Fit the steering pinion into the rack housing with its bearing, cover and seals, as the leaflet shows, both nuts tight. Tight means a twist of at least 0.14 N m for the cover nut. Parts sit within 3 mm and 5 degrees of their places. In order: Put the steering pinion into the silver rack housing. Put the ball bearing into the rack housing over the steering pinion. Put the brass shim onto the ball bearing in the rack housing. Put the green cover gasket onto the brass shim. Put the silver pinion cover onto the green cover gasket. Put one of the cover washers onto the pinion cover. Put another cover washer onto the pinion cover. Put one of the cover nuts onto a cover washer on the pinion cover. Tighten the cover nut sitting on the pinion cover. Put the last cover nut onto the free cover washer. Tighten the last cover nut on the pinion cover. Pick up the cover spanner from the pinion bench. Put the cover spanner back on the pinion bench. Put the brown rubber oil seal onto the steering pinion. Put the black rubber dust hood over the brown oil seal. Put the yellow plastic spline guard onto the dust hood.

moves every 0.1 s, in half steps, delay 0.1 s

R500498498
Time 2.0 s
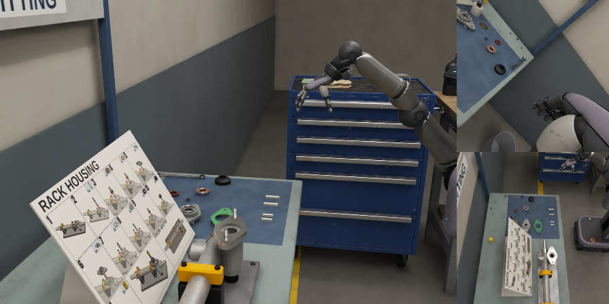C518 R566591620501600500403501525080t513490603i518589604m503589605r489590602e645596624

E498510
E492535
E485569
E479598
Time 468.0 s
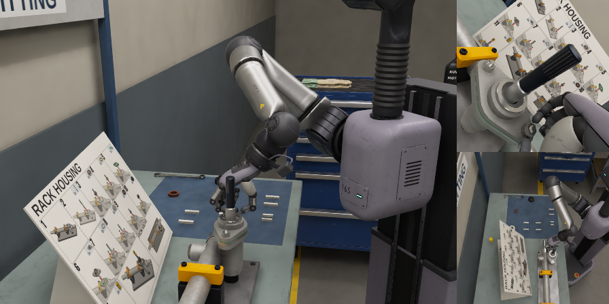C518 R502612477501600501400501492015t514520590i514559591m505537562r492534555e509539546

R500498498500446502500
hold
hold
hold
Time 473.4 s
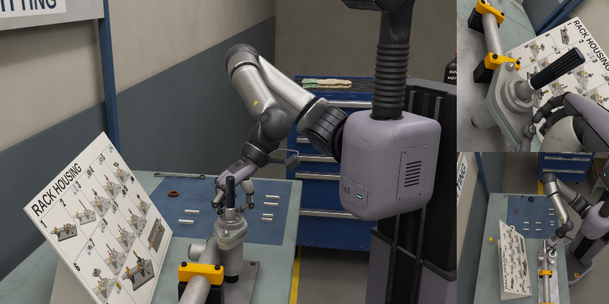C518 R501612477500600501408500462015t514520590i514558591m505537562r492534555e509545558

Ri500496500
Ri500496500
Ri500496500
Rt500502500i500496500
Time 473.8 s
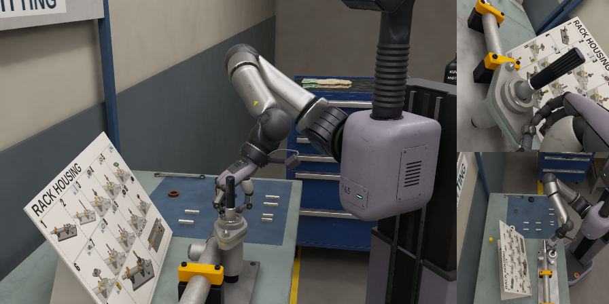C518 R501612477500600501408500462007t514525590i515553591m505537562r492534555e509545558

Rt500502500i500496500
Rt500503500i500496500
Rt500498500i500496500
Rt500500499i500499499
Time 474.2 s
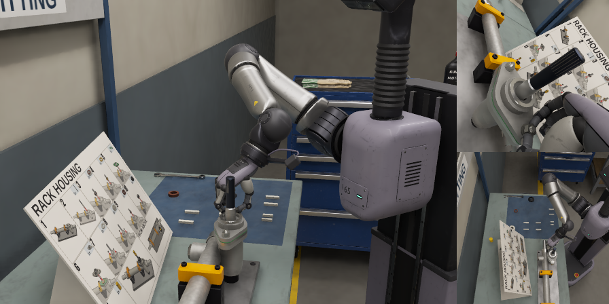C518 R501612477500600501408500462004t514526591i515549592m506537562r492534555e509545558

Rt501504498i501496498m500500499r500500499
Rt501504500i501495500m500499500r500500501
Rt500504501i500500501
Rt500501500i499500500r500500501
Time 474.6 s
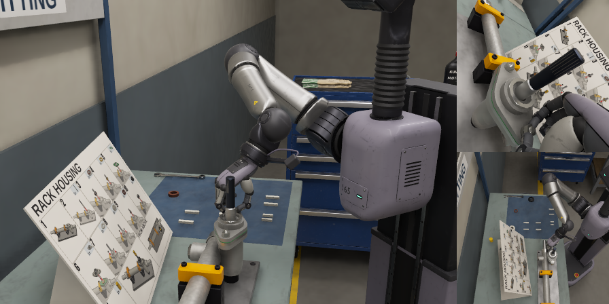C518 R501611477500600500408500462002t515527590i516547592m506537562r492534555e509545558

R502502500500512500500t500504498i500497498m500500499r500500499
R502502500500532500500t501506497i501493497m500500497r500500497
R504502500502554500500t500507498i501493497
R504500498502568500500m499500497r500500497e501470428
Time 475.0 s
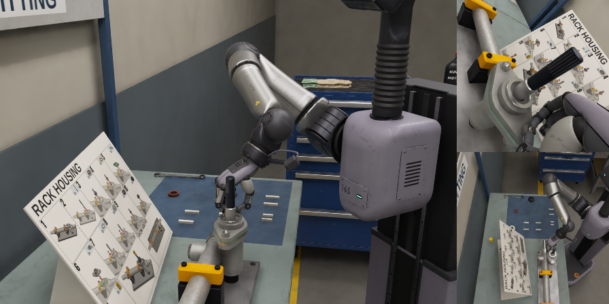C518 R501612477500600500404500473000t515529589i516546591m506537561r492534554e509544556

R504500498500578500500m500500497
R504500498500584500500t501505498r500500498
R504500500500586500500i501494498m500500497r500500498e503484420
R504500498500584500500t501506498r500500498
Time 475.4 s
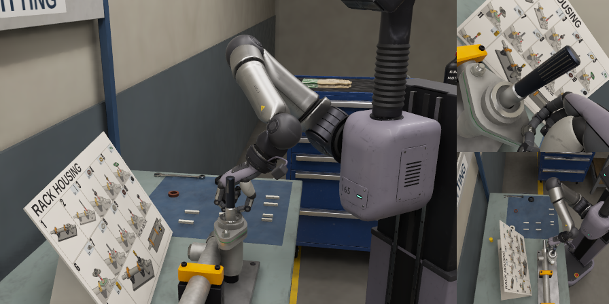C518 R501612477501600500402501522000t514530590i516545591m506537558r492534551e509538542

R504500498500578500500i501494497m500500497r500500498
R504502498500570500500r500501498e503500448
R504502498502554500500m500500498r500501498
Rt502507497m500500498
